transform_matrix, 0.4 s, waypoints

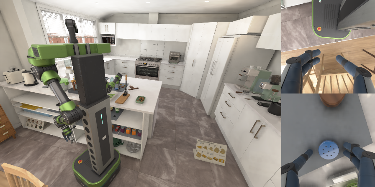R 249 -691 927, 0 1 -100, -100 8 0, 79, tips 0 -49 145, 12 47 147, -12 47 147. L 36 218 762, 0 0 -100, -100 0 0, 40, tips 0 29 145, 12 -28 146, -12 -28 146. Base. Camera -915 584 1675, 44 -78 -44, -86 -51 4
right matrix: -0.078 -0.997 -0.002 0.249 -0.997 0.078 0.008 -0.691 -0.008 0.003 -1.000 0.927; gripper: 0.079; thumb: 0.000 -0.049 0.145; index: 0.012 0.047 0.147; middle: -0.012 0.047 0.147
left matrix: 0.003 -1.000 -0.001 0.036 -1.000 -0.003 0.004 0.218 -0.004 0.001 -1.000 0.762; gripper: 0.040; thumb: 0.000 0.029 0.145; index: 0.012 -0.028 0.146; middle: -0.012 -0.028 0.146
base: 0.000 0.000 0.000

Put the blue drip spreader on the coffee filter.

right matrix: -0.078 -0.997 -0.002 0.249 -0.997 0.078 0.007 -0.691 -0.007 0.002 -1.000 0.927; gripper: 0.063; thumb: 0.000 -0.040 0.145; index: 0.012 0.040 0.147; middle: -0.012 0.039 0.147
left matrix: 0.003 -1.000 -0.002 0.036 -1.000 -0.003 0.004 0.218 -0.004 0.002 -1.000 0.762; index: 0.012 -0.027 0.147; middle: -0.012 -0.027 0.147
